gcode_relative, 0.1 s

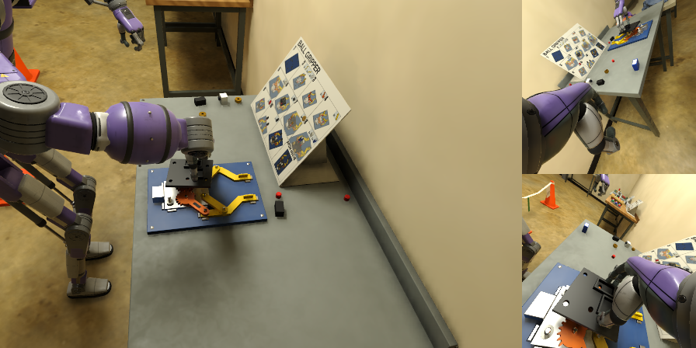R 497 -309 927, -2 2 -100, 21 98 2, 61, tips 14 11 124, 24 86 126, 6 87 125, -10 43 56. L 326 311 957, -1 0 -100, -70 72 1, 17, tips 17 -25 107, 17 -69 108, 6 -44 74, -10 -40 66. Base. Camera 454 -982 1575, 23 68 -70, 97 -22 10

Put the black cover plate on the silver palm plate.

T1 G91 G1 X-2.2 Y-4.8 Z-3.7 A0.4 B0.0 C2.7 S45.9
T2 G91 G1 X0.0 Y0.0 Z0.0 A0.0 B0.0 C0.0 S16.8
